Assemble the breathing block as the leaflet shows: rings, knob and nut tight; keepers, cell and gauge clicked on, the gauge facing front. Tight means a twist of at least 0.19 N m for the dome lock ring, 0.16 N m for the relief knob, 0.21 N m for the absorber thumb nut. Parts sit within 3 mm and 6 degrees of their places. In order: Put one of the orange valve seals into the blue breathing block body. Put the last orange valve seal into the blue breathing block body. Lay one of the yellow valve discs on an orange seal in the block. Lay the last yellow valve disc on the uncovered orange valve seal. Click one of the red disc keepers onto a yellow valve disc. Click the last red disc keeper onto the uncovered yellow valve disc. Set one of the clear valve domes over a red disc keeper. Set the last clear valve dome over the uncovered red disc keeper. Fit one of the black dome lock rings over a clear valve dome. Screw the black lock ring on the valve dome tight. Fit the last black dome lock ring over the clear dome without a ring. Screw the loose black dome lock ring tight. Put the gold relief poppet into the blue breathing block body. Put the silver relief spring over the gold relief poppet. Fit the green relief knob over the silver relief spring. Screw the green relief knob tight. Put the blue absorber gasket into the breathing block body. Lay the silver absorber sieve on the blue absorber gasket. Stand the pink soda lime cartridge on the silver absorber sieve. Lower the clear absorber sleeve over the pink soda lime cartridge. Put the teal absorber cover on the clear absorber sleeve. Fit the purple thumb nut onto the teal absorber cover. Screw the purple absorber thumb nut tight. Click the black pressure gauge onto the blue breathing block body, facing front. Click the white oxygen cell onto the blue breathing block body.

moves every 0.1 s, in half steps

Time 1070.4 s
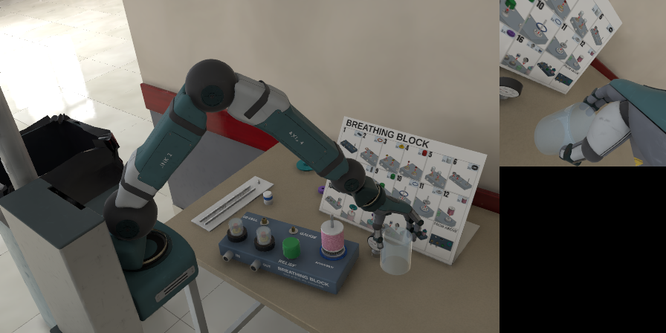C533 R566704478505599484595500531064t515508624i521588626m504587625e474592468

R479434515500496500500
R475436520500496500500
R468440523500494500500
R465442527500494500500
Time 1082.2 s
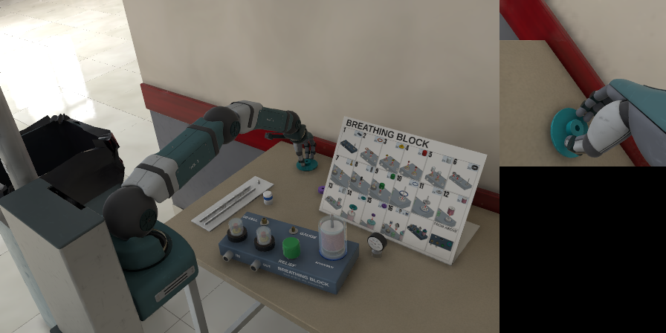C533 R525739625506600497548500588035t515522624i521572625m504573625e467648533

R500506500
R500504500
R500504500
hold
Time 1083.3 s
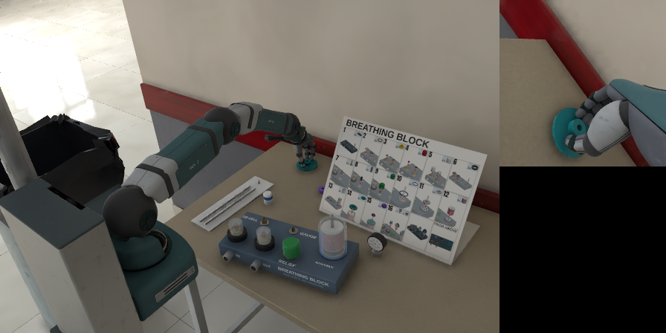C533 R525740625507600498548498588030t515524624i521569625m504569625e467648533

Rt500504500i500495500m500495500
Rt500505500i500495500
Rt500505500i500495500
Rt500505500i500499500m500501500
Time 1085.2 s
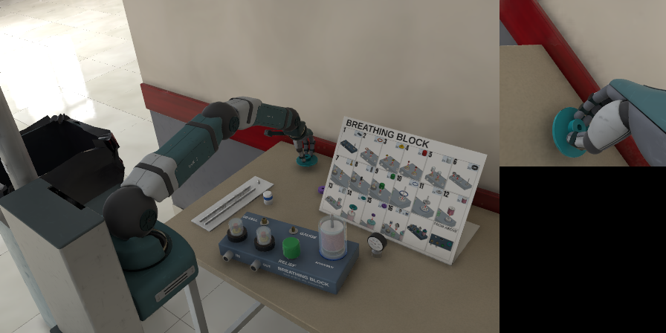C533 R525735625507600498548498588021t515528624i521563625m504564625e467645533

R495466477
R494444463500502500500
R493434452500504500500
R495432443500504500500
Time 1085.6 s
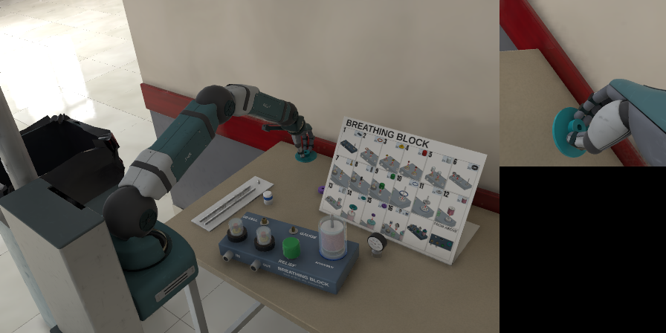C533 R524725618507600499549498587021t515528624i521563625m504564625e466629529

R496440435500506500500
R499452427498506502500
R502464419498508502500
R503470415500510502500
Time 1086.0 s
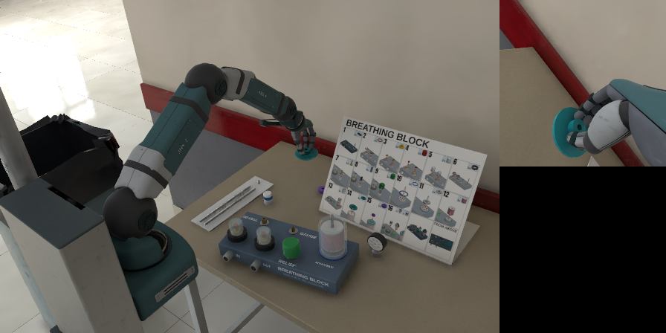C533 R524715603507600498553498585021t515528624i521563625m504564625e464612520

R503472413500510502500
R505472414498510500500
R505474414498510500500
R503474415498510502500
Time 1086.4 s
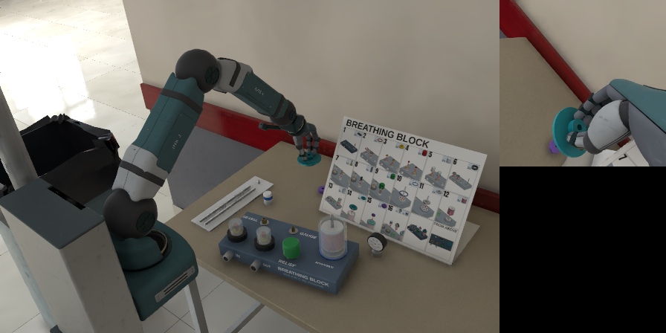C533 R525709587507600498558497581020t515528624i521563625m504564625e462600510

R503474413498512502500
R505476414500512500500
R506476412500512500500
R505476414498512502500
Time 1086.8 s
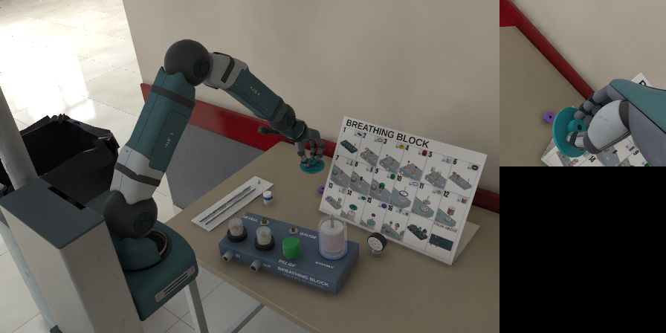C533 R526704567507600498566497575020t515528624i521563625m504564625e459591500

R505474414498512502500
R507474414498514500500
R508474412500514500500
R507474414498514500500
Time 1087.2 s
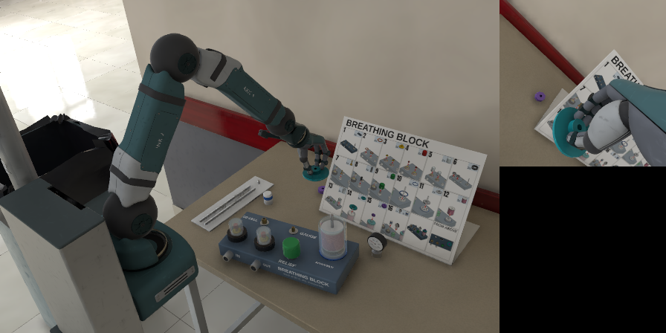C533 R527698549506600497573497568020t515528624i521563625m504564625e455584490

R505474414498516502500
R506476412500516502500
R508478412500516500500
R510482410498518500500
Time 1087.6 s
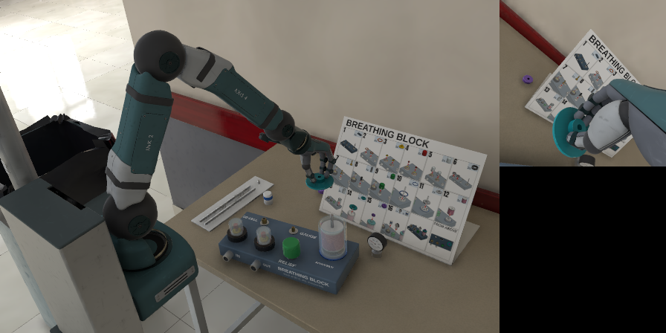C533 R528693531506600496581498559020t515528624i521563625m504564625e450579481

R510488408498518500500
R512494409500520500500
R512498409500520500500
R513500417498518502500
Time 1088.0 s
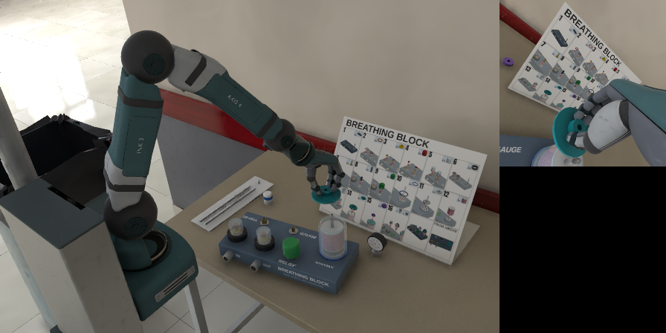C533 R530691513505600496588497547020t515528624i521563625m504564625e446577474

R511504431498514502500
R509512453498510500500
R507518471500506500500
R502514486
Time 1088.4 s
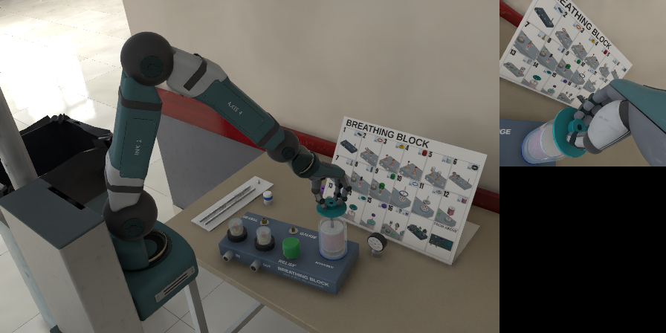C533 R532694503504600495592498540020t515528624i521563625m504564625e447577472

hold
hold
R500500498
R500500498500500500500
hold
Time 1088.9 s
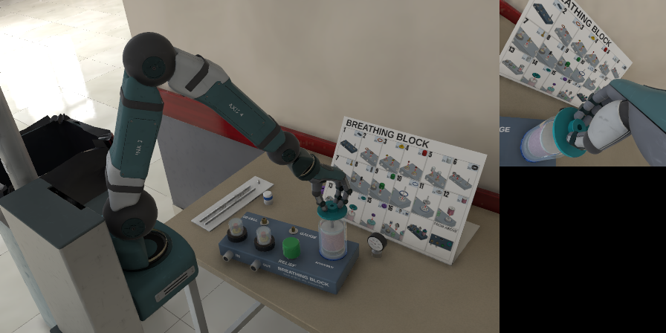C533 R532694502504600494592498539020t515528624i521563625m504564625e448577472

R500500500
R502502502
R502506502
R500506500
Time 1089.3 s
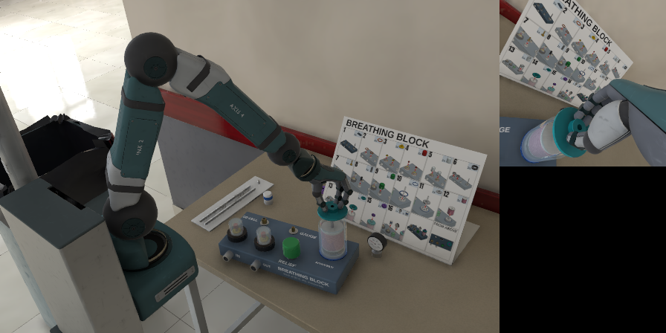C533 R532695502504600494592498539020t515528624i521563625m504564625e449578472

R500506500
R500506500
R500506500
R500500500
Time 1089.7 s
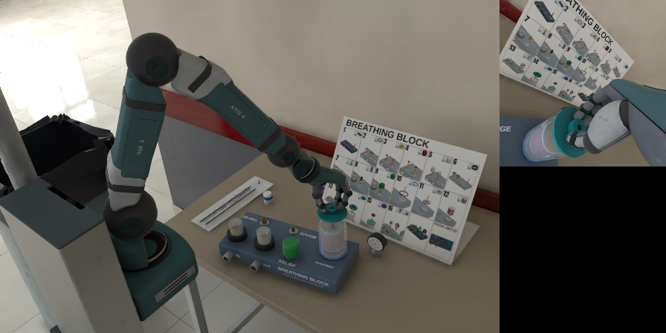C533 R532696502504600494592499539020t515528624i521563625m504564625e449578472

hold
hold
hold
hold
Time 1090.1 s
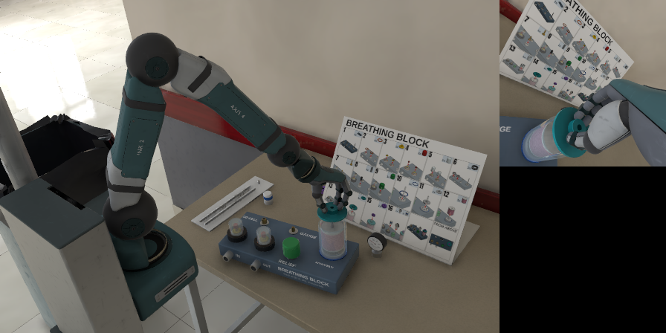C533 R532696502504600494592498539020t515528624i521563625m504564625e449578472

hold
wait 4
Rt499510497i499494498
hold
hold
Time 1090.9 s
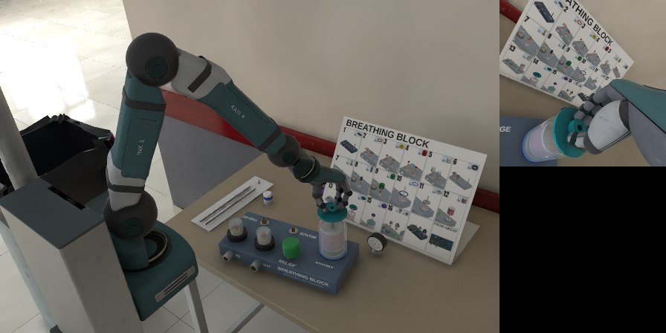C533 R532696502504600494592498539020t514528624i521563625m504564625e449578472

R500498500
R500500500
R500502500
R498506500
